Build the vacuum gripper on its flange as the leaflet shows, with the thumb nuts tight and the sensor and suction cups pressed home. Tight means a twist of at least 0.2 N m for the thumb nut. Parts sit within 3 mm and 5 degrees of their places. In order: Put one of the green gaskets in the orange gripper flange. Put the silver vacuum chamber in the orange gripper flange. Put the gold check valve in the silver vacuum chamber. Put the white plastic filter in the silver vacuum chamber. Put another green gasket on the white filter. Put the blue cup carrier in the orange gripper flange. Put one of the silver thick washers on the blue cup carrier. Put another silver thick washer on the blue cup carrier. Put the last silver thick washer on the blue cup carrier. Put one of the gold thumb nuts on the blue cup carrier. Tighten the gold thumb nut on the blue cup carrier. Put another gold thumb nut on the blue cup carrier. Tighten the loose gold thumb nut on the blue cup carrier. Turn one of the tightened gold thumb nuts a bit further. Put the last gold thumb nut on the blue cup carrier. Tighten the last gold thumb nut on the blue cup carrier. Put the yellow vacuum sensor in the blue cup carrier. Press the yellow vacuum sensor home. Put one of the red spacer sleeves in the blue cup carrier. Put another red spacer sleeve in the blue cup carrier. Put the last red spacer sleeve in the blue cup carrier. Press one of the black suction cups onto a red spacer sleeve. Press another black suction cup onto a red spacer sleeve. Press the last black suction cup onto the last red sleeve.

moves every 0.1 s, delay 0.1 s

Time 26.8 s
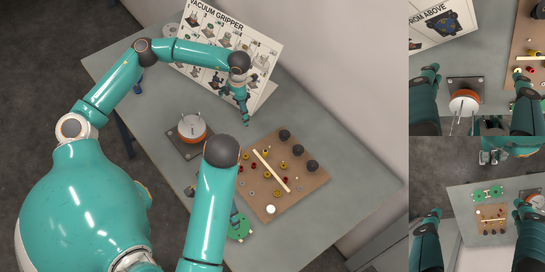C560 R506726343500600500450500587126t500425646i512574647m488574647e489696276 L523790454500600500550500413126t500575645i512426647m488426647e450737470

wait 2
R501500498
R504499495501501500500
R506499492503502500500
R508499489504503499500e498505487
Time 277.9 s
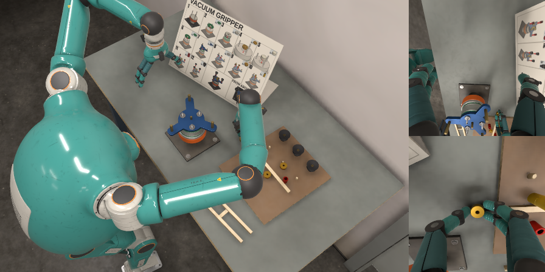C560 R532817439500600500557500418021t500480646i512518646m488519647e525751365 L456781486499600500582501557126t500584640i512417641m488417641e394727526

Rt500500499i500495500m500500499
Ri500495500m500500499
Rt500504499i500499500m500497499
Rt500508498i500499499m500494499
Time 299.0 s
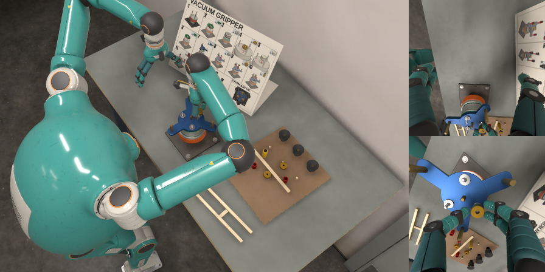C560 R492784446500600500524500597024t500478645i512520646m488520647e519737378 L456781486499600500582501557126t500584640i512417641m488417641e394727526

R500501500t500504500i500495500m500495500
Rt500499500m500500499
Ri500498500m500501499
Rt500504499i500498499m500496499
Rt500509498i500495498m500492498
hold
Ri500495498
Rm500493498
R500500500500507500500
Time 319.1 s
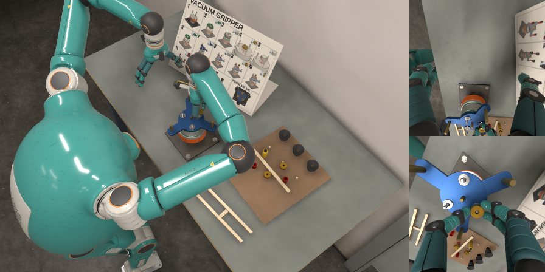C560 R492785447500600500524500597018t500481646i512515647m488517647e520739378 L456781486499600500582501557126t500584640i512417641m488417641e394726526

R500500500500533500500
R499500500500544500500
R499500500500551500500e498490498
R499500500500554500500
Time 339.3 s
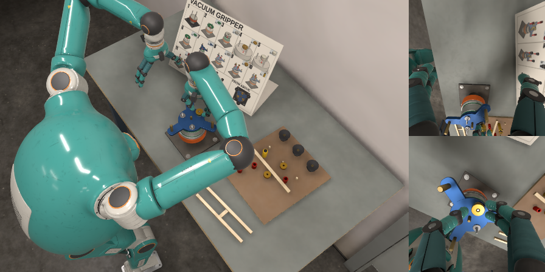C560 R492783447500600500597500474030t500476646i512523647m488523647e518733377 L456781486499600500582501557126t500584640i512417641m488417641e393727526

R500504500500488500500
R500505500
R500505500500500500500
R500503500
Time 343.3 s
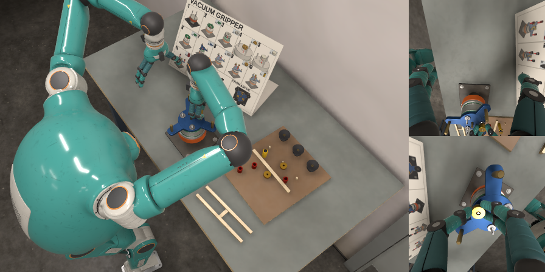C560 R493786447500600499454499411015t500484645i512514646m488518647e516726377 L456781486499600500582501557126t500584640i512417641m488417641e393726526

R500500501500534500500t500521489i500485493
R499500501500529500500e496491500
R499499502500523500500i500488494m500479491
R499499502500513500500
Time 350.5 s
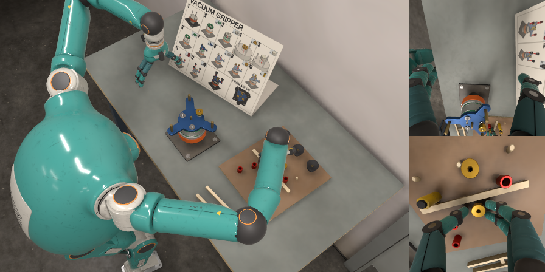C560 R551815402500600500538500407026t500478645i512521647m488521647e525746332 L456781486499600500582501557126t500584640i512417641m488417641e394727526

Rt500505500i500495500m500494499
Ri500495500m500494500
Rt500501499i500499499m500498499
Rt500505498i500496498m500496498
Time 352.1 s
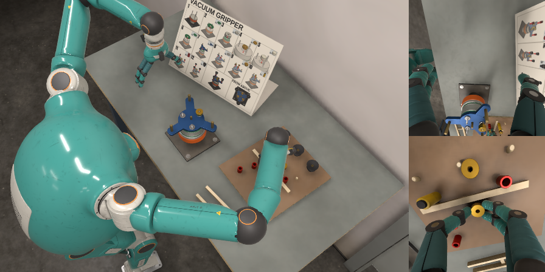C560 R551815402500600500538500407017t500482645i512517646m488516647e525746332 L456781486499600500582501557126t500584640i512417641m488417641e394727526

R500496500
R500495500
R499493500
R499492500
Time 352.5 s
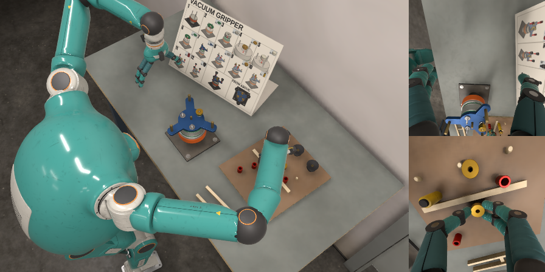C560 R551813402500600500538500407017t500482645i512517646m488516647e525745332 L456781486499600500582501557126t500584640i512417641m488417641e394727526

R499492500500497500500
R499492500500494500500
R499491500500491500500
R498489500500489500500
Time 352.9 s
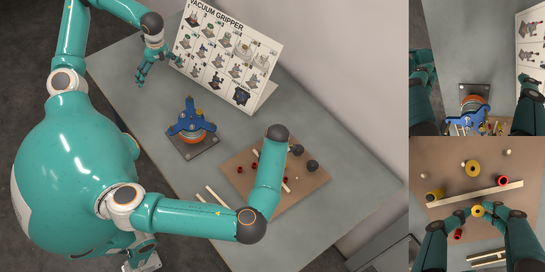C560 R550810402500600500540500409017t500482645i512517646m488516647e524744332 L456781486499600500582501557126t500584640i512417641m488417641e394727526

R495488500500488500500
R492489501500489500500
R492492501500489500500
R494495501500488500500
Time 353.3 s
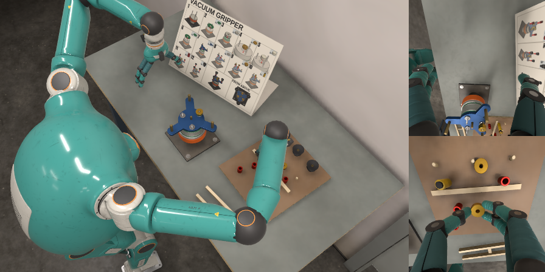C560 R548805402500600500556500417017t500482645i512517646m488516647e524742331 L456781486499600500582501557126t500584640i512417641m488417641e394727526

R494497501500487500500
R492497502500487500500
R490496502500487500500
R490495502500488500500
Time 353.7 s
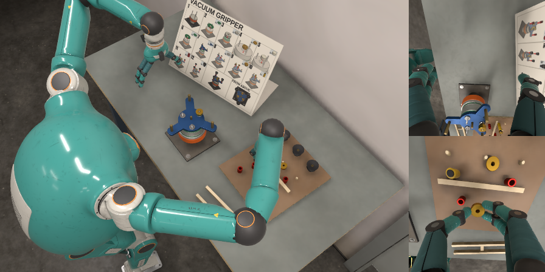C560 R545803402501600500571500429017t500482645i512517646m488516647e524742331 L456781486499600500582501557126t500584640i512417641m488417641e394727526

R490496503500488501500
R490496503500488501500
R490496503500488500500e499495501
R490496502500488500500
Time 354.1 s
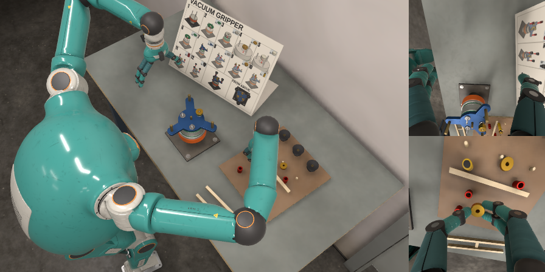C560 R541802403500600500582500443017t500482645i512517646m488516647e523741331 L456781486499600500582501557126t500584640i512417641m488417641e394727526

R489496503500487500500
R489498502499487500500
R490495503500488500500
R490495503500488500500
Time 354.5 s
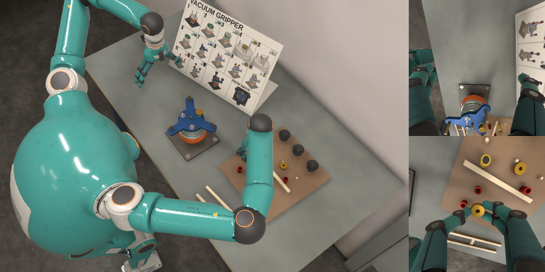C560 R536800404500600500592500460017t500482645i512517646m488516647e523740331 L456781486499600500582501557126t500584640i512417641m488417641e394727526

R489495502500488500500
R490496502500488500500
R490496502500488500500
R490496503500487500500
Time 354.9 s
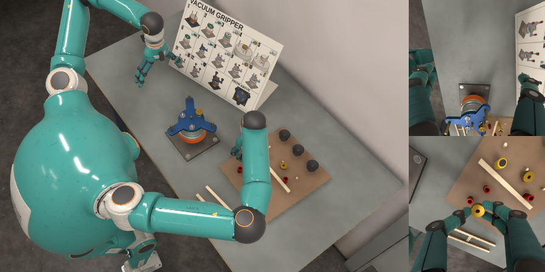C560 R532798405501600500597499477017t500482645i512517646m488516647e523739331 L456781486499600500582501557126t500584640i512417641m488417641e394726526

R489496503500487500500
R489496503500488500500
R490496502500489500500
R492496502500490501500
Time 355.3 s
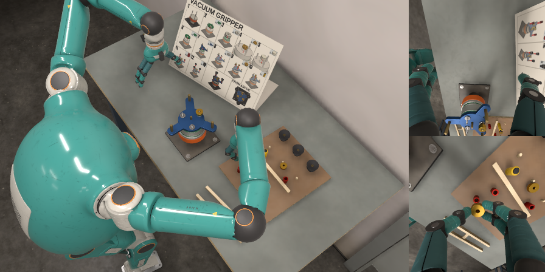C560 R527796407501600500600499496017t500482645i512517646m488516647e523739332 L456781486499600500582501557126t500584640i512417641m488417641e394726526

R494497501500492501500
R495498501500495500500
hold
R499500500500499500500
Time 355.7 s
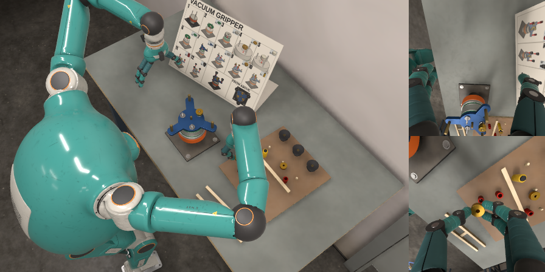C560 R525795407500600500600500508017t500482645i512517646m488516646e523739332 L456781486499600500582501557126t500584640i512417641m488417641e394726526

hold
hold
R497497501500499500500
R494495503499498500500
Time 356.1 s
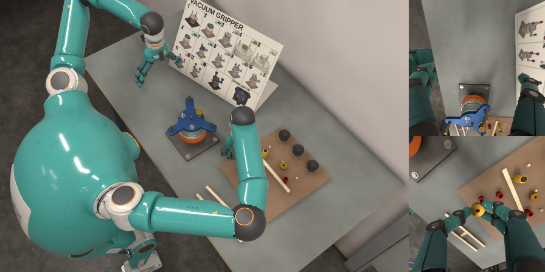C560 R524795407500600500600500509017t500482645i512517646m488515646e523739333 L456781486499600500582501557126t500584640i512417641m488417641e394726526

R490492504500496500500e499493505
R488491505500495500500 Le500503501
R488491505500495500500e499493506
R488493505499495500500 Le500505501
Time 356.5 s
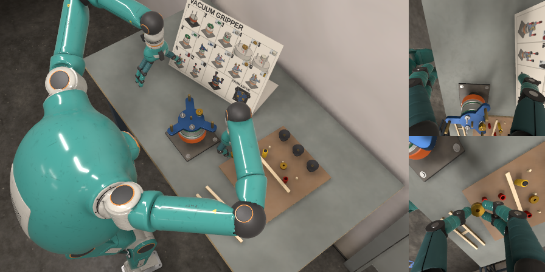C560 R521792409501600500599499514017t500482645i512517646m488515646e523737334 L456781486499600500582501557126t500584640i512417641m488417641e393726526

R488487506501495499500e499491505
R486496503499496501500
R489485506501496500500
R487494504499495501500
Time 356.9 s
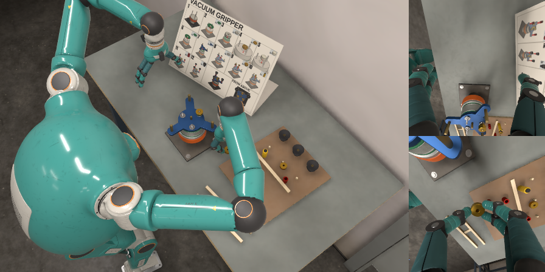C560 R516789411501600500598499520017t500482645i512517646m488515646e523734337 L456781486499600500582501557126t500584640i512417641m488417641e393727526

R487491505500495500500
R488490505500495500500
R488491506500495500500
R488492506500495500500
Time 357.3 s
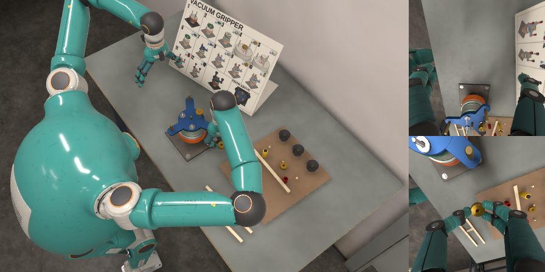C560 R510784413501600500596499528017t500482645i512517646m488515646e523733340 L456781486499600500582501557126t500584640i512417641m488417641e394727526

R488493507500495500500
R488493508500495501500
R488494508500495501500
R488496508500495500500
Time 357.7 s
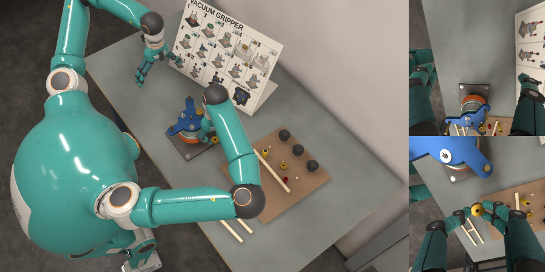C560 R505781416500600500594500535017t500482645i512517646m488515646e523731344 L456781486499600500582501557126t500584640i512417641m488417641e394727526

R488497509500495500500
R488497510500495500500e498494513
R488497511500495500500
R488497511500495500500
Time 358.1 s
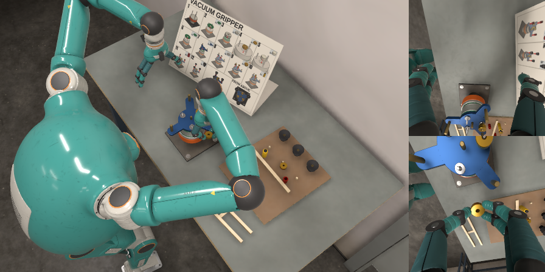C560 R500780419500600500591500541017t500482645i512517646m488515646e523730350 L456781486499600500582501557126t500584640i512417641m488417641e394727526

R488497510500495500500
R487496510500495500500
R487497510500494500500
R488499510500494500500
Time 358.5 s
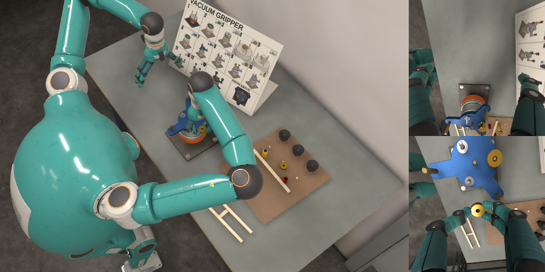C560 R494778425501600500587500549017t500482645i512517646m488515646e522728356 L456781486499600500582501557126t500584640i512417641m488417641e394726526

R488500511500495500500
R489501511501497500500
R490502510501498500500t500508498i500492497m500493497
R491503509500498500500
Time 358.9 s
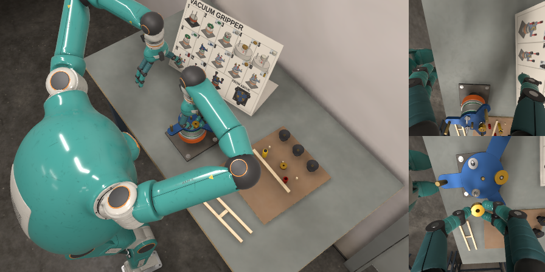C560 R489778429501600500583499555017t500482645i512517646m488515646e521728363 L456781486499600500582501557126t500584640i512417641m488417641e393726526

R493504508
R496503506500499500500
hold
hold
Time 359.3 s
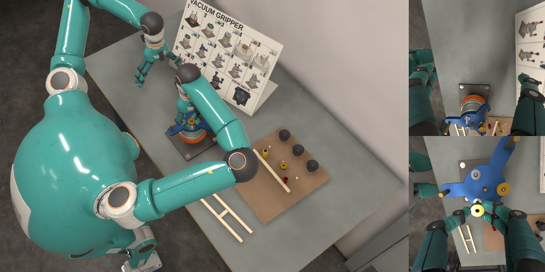C560 R486779433501600500582499557017t500482645i512517646m488515646e520729367 L456781486499600500582501557126t500584640i512417641m488417641e393726526

hold
R500502499502500502500
R501504499503500504500
R502503499
